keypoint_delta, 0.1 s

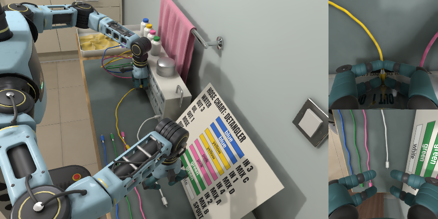R 64 679 385, 0 100 0, 94 0 34, 24, tips 19 -20 109, 19 20 109, -19 20 109, -19 -20 109. L -40 765 922, 0 100 0, -27 0 96, 0, tips 19 5 110, 19 -7 110, -19 -11 107, -19 10 107. Base. Camera 1590, 7 69 72, 99 -10 0

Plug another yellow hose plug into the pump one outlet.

R500500500501500500501500500t500500500i500501499m500500500r500499499 L501501500500501500500501500t500496497i500505497m500502500r500497499 B500500500
